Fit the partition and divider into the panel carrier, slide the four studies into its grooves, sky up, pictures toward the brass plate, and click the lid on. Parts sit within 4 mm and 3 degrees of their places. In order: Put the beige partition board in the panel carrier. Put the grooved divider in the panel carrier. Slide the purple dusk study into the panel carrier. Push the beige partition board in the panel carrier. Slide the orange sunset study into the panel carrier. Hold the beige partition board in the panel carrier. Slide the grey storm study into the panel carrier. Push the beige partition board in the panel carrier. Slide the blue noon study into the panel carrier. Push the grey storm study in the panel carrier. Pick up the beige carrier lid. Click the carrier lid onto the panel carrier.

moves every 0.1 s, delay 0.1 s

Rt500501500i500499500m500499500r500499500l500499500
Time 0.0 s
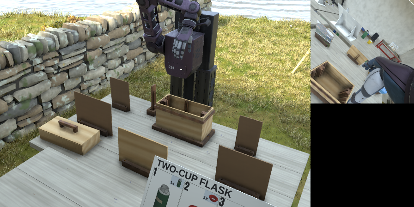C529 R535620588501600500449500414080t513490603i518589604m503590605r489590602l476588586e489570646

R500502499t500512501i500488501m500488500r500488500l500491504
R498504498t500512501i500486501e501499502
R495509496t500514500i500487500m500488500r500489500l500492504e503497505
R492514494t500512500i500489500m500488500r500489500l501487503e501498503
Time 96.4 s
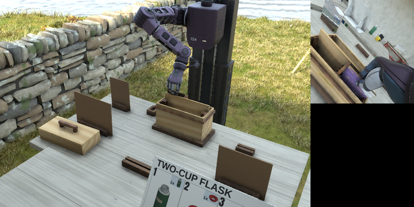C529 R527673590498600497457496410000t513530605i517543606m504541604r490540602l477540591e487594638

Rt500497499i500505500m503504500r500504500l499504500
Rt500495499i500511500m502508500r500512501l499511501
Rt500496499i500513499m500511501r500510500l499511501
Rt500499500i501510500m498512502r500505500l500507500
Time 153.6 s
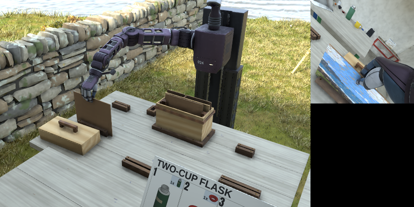C529 R424675577496600493451492413000t513534604i517544605m504543605r489543602l476542592e467625661

R501487500
R501483500
R501480501
R501476501
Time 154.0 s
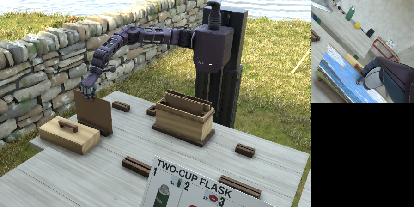C529 R424672577496600493451492413000t513534604i517544605m504543605r489543602l476542592e467622661

R502474501
R505473500t504541470i498474485r501497499
R508473499t503539470i498472483r500499500
R514474498
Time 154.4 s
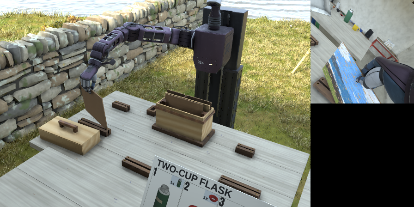C529 R425662577496600493451492413000t516537604i517548606m504543605r490539600l478539591e468618662

R521476498
R530481498500499500500t502538471m501486491r501498499
R536485497
R540488497500498500500e503485508
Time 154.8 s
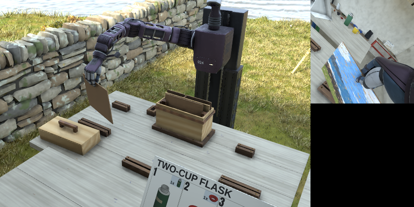C529 R432652576496600492451491413000t516537604i518548606m504543605r490539601l478539591e468613664

R541489496
R541489496500498500500t501538471i498471482r500499500
R541489496
R541489496500498500500
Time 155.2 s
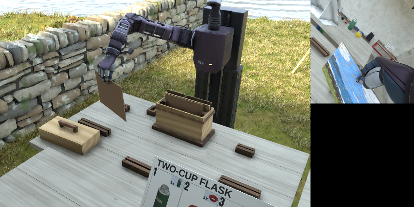C529 R449648574496600492453491412000t516537604i518548606m503543605r491539601l478539591e470607666

R542489496
R542489496500498499500t500538471m502486491r500498499
R541489496
R541489496500498500500
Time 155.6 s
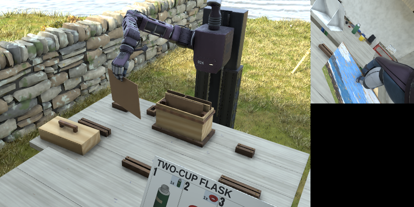C529 R465644572496600492455491411000t515537604i517548606m503543605r490539601l478539591e472603666

R541489496e509485491
R542489496500498500500e510484491
R542489496e511484489
R542489496501498500500t499538472i498470482m502485491
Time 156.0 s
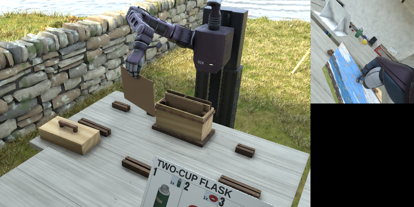C529 R482640570496600492457491410000t515537604i517548606m503543605r490539601l478539591e475597662

R541489495
R541489495500498500500
R541489496
R541490497500498499500
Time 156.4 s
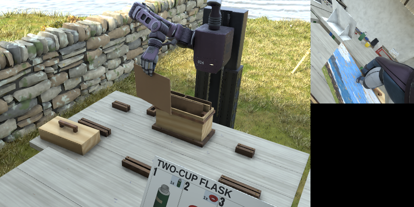C529 R498636568496600492459491409000t515537604i517548606m503543605r490539601l478539591e480591656

R539491497500498499500e517486487
R536491497
R533490497500499500500
R529492498500498500500
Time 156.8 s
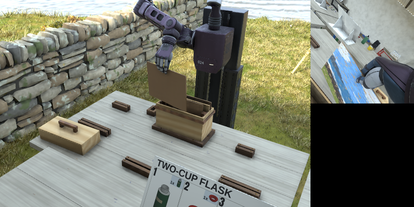C529 R514632567497600492461491408000t515537604i517548606m503543605r490539601l478539591e487585650

R525493498t498538472
R523494498
R520494498500499500500
R516495498
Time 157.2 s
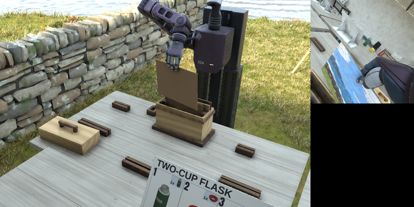C529 R525629566497600492462491408000t514537604i517548606m503543605r490540601l478539591e493582646

R513496499
R510497499
R507498499
hold
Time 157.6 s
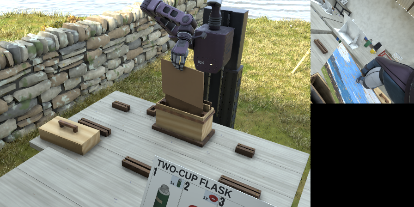C529 R530628565497600492463491408000t514537604i517548606m503543605r490540601l478539591e496581643

hold
hold
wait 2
R502500501500499500500
R502502502500498501500
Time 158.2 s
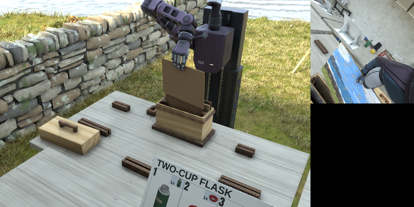C529 R530628565497600492463491408000t514537604i517548606m503543605r490540601l478539591e496581643

R502503502499497501500m501484490r500499500
R502504502499497501500
R502504503499496501500
R503505504499496502500m501484490r501497499
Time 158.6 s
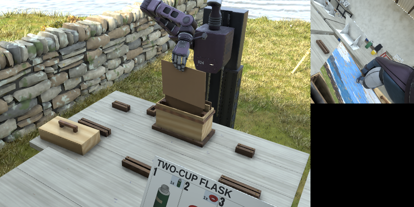C529 R531629565497600491466490406000t514537604i518548606m504543606r490540602l478539591e495581643

R503505504498495502500
R503506504498495502500
R502506504498495501500e497501504
R503506504499495501500m502483489
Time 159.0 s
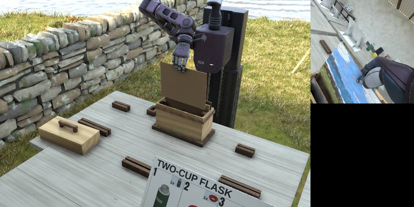C529 R531631567495599488473487405000t514537604i518548606m503543606r490540602l478539591e493582645

R503505504499495501500
R503507503499496501500
R502508502499498501500
R501508501
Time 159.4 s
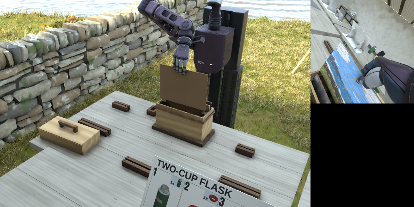C529 R532634568494599486480485403000t514537604i518548606m503543606r490540602l478539591e492583646

R501507500
R501505500
R502503500
hold
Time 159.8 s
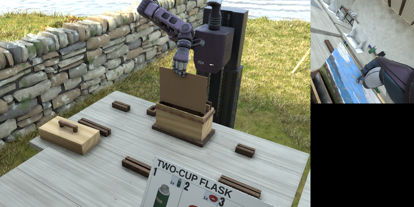C529 R532637568494599486480485403000t514537604i518548606m503543606r490540602l478539591e491584645

hold
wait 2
R502500500499500501500
hold
R502501500500501502500
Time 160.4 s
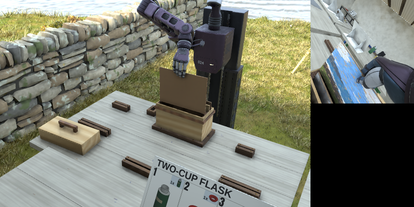C529 R532638568493599485480484403000t514537604i518548606m503543606r490540602l478539591e491584645

R502501499
R502501499500501501500
R502500500
hold
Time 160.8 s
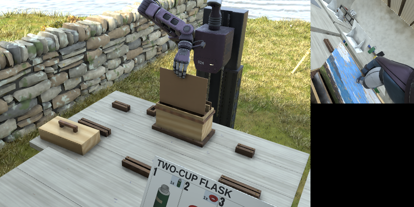C529 R532639568492599485480484403000t514537604i518548606m503543606r490540602l478539591e492584644

hold
R502501500
R502502500499501500500
R501503501
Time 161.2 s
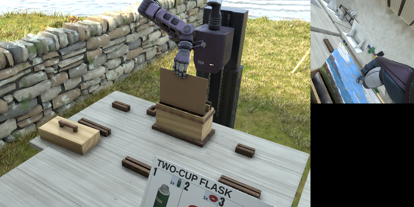C529 R532639568492599485479484404000t514537604i518548606m503543606r490540602l478539591e492584643

R501502501
R501502501
R502502500
hold
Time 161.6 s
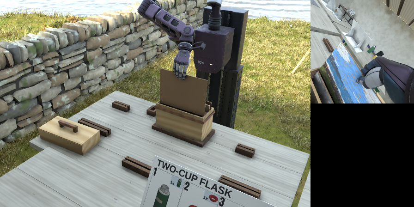C529 R532640568492598484479483404000t514537604i518548606m503543606r490540602l478539591e492585643

hold
hold
R501500501
R501501500500500501500
R501502500
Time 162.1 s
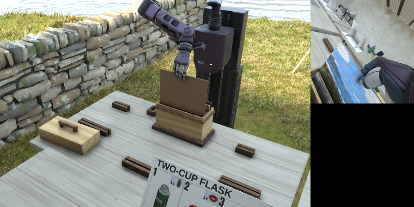C529 R532641568492598484479483404000t514537604i518548606m503543606r490540602l478539591e492585643

R502502500
R502502500
R502502500
Ri497471483m501484489r500496498
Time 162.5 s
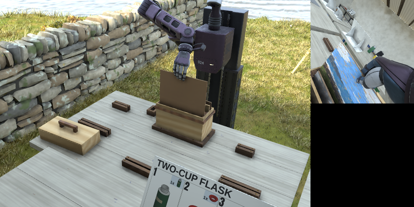C529 R532642568491598484479483404000t514537604i518548606m503543606r490540602l478539591e492585642

hold
hold
R501500501
R501502501
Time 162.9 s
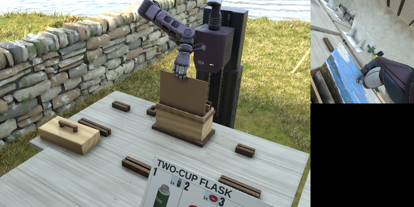C529 R532642568491598484479483404000t514536604i518548606m504543605r489540602l478539591e492585642

R501504500
R501506500
R502508500
R502510500
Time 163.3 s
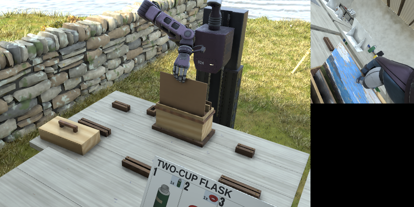C529 R532644568491598485479483404000t514536604i518548606m504543605r489540602l478539591e492586641

R501512500i497472483m500485490
R501514500
R501516500
R501517500e500507493
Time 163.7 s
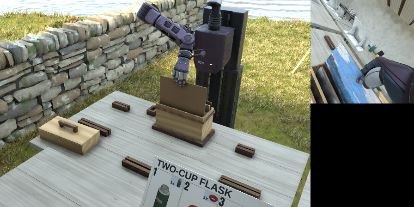C529 R532650568491598484479483404000t514536604i518548606m504543605r489540602l478539591e491589639

R501518501e500507493
R502518501
R502518501501500500500
R501517500
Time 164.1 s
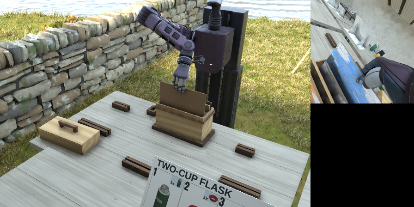C529 R532658568491598485479483404000t514536604i518548606m504543605r489540602l478539591e491592636

R501517500
R501518500
R501517501
R501515501
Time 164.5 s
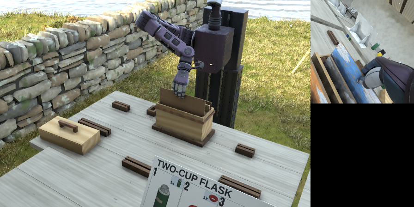C529 R532665568491599485479484404000t514536604i518548606m504543605r489540602l478539591e490597633

R501513501
R502512501
R502509500
R501507500
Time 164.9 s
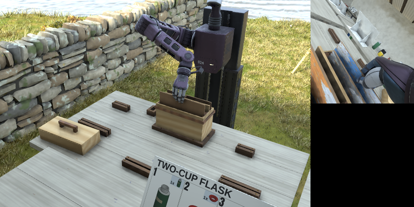C529 R532671568491599485479484404000t514537604i518548606m504543605r489540602l478539591e489601630

R501504500
R501502501
hold
hold
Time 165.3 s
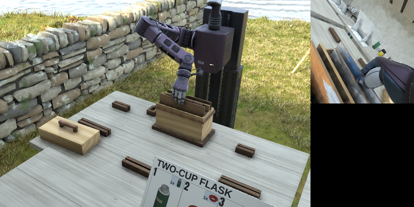C529 R532673568491598485479484404000t514536604i518548606m504543605r489540602l478539591e489603630

hold
R502500500t498522489i499484493m500492495r501498499
Rt500499500i500499500m500499500r500499500
R501500500t500498500i499502500m500502500r500502500l500502500
Rt498497500i498504500m500504500r500505500l500505500
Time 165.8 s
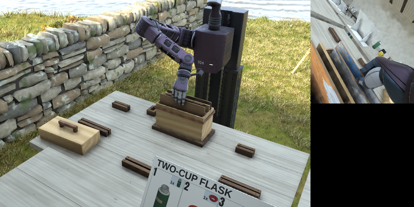C529 R532673568491598485478484404000t516534604i520549606m504544606r490540602l478539591e489603629

Rt498493500i500508499m500510500r500514501l499514501
Rt497491500i499507499m500509500r500511500
Rt497489500i499502499m499505499r500508500l500506500
Rt497489501i499498500m499501500l500505500
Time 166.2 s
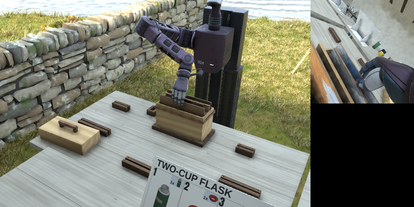C529 R532673568491598485479484404011t514531603i518556605m504553606r490552602l477552592e489603629

Rt498489501
R501501501t498489501
Ri500499500
R500501500t498491502
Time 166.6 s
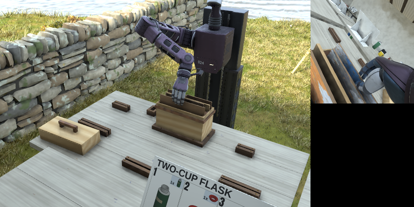C529 R532673567491599485479484404014t512526603i518554605m503553606r490554602l477555592e489603629

R500499500t499491502
R500497501
R501494502t500495501
R502491502
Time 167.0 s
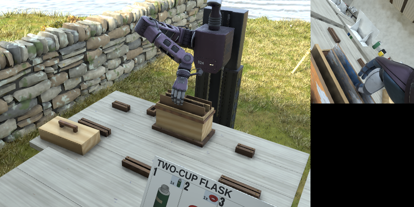C529 R531672567491599485479484404019t511522605i518553605m503553606r490554602l477555592e489603630

R502489501t501498501
R502489500t501500500
R500485499t501505499e501488507
R496479499500501499500t501506499e501484511
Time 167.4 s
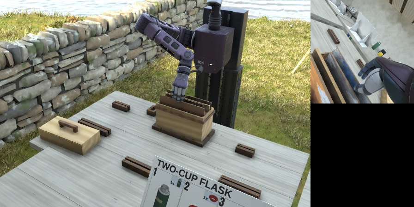C529 R532668568491599485479484404021t512520605i518553605m503553606r490554602l477555592e489600631

R490474499500503498500
R484474499501506497500
R480475498502507497500
R479476496502507497500
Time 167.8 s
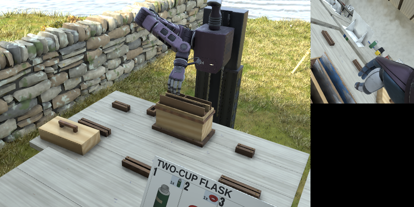C529 R526658567493599487473485405016t513525604i518553605m503553606r490554602l477555592e488594637

R483480496501506498500
R489486498500504498500
R495493499500502499500
R498497500
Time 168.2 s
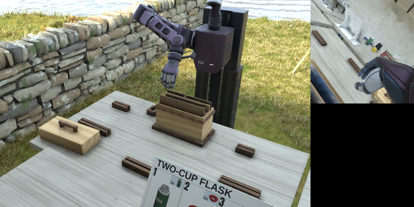C529 R519650566496599488465488407016t513525604i518553605m503553606r490554602l477555592e486591643

hold
hold
hold
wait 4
R501500500 B502497503
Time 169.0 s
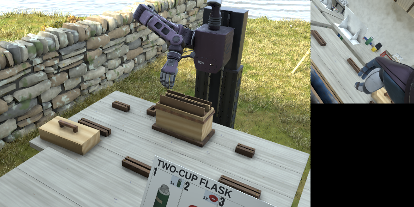C529 R519650566496599488465488407016t513525604i518553605m503553606r490554602l477555592e486591643

B506487510
R500501499 B512473521
R497501500 B518460530
B522451537
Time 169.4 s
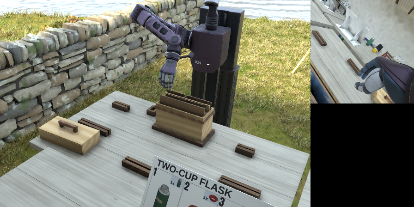C529 R516650564496599488469487406016t513525604i518553605m503553606r490554602l477555592e481591641

B524448539
B524449540
B521455535
B517464528
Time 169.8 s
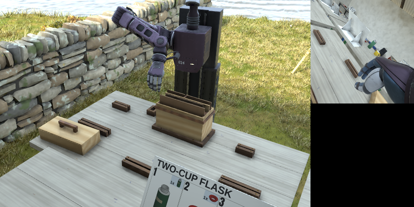C529 R504650559498599488480488403016t513525604i518553605m503553606r490554602l477555592e462591631

B511477518
hold
hold
hold
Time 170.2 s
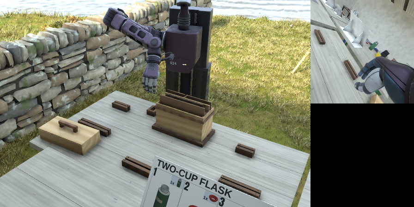C529 R500651556499599488485488402016t513525604i518553605m503553606r490554602l477555592e453591625

hold
hold
hold
hold
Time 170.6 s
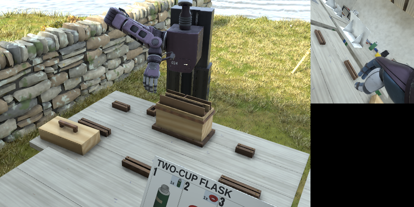C529 R500650556499599488485488402016t513525604i518553605m503553606r490554602l477555592e453591626

hold
hold
hold
R497501500t500493500i500507500m500507500r500507500l500507500
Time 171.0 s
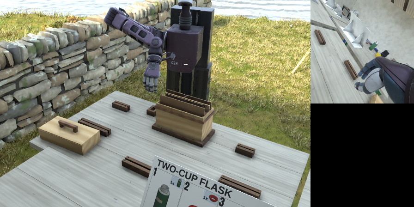C529 R500650556499599488485488402016t513525604i518553605m503553606r490554602l477555592e453591626

R493502500500501500500t500488500i500512500m500512500r500511500l500511500
R486504500500502500500r500511500l500511500
R479506500500502500500r500506500
R470509500500503500500
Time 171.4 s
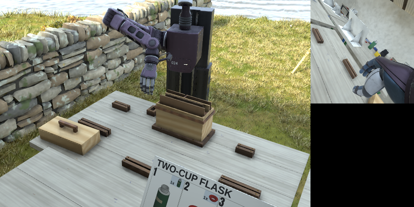C529 R496652556499599488483488402037t513514605i518564605m503564606r490565602l477567592e451593627

R463511499500504500500
R457513499501505500500
R453513500501505500500e480513519
R451514500501505500500e480515520
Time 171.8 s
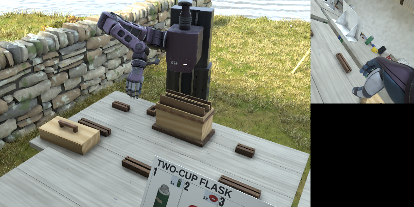C529 R479657556498599489477489403039t513513604i518565605m503565606r490566602l477568592e443598633

R450514499500505501500e479523518
R450515499500505501500e480524518
R451514499500505500500
R451514499500505500500
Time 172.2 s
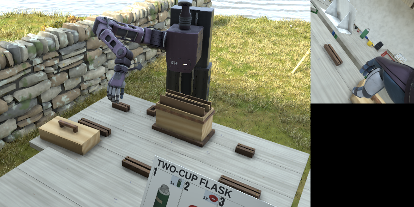C529 R458663556497599490471489405039t513513604i518565605m503565606r490566602l477568592e434606640

R452513500501506500500e488520514
R451514500501506501500e490521511
R451515499500505501500e492517510
R451515499500505500500e495512506
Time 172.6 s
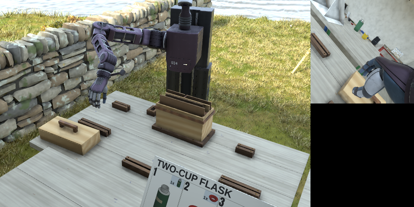C529 R437669555497600491463490407039t513513604i518565605m503565606r490566602l477568592e430614646

R452513499500505500500e497510502
R451513499500505500500e498511499
R451513499500505501500e499512496
R457515500500505501500e500512494
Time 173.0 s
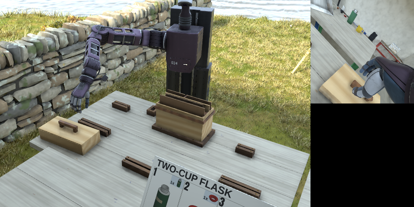C529 R416675555497600492457491410039t513513604i518565605m503565606r490566602l477568592e428619647

R463518500e501512492
R473519500
R481518500
R489514500
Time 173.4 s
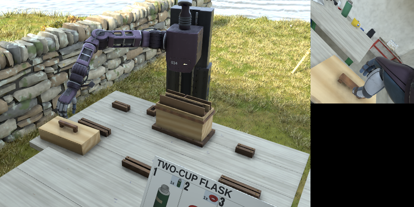C529 R402683555496600492454491412039t513513604i518565605m503565606r490566602l477568592e428623644

R494509500
R498504501
hold
hold
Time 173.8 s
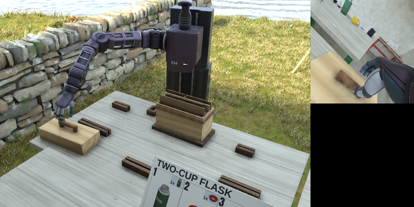C529 R399686555496600492454491412039t513513604i518565605m503565606r490566602l477568592e429627642

R501499500500501500500
hold
hold
R502501501
R502505501500499500500
